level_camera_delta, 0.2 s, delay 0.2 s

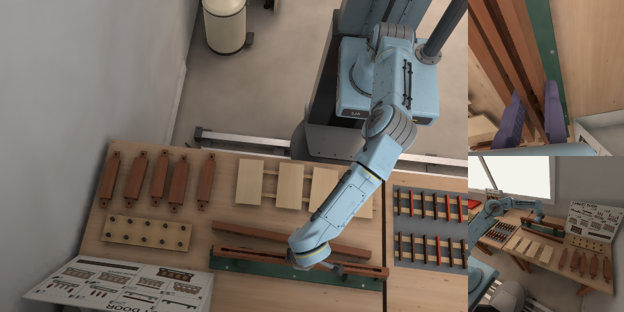R 153 1176 202, -1 100 -6, -14 -6 -99, 22. Base. Camera 1287, -2 91 41, 100 2 0

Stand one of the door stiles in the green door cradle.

R500503499506501497478 B500500500
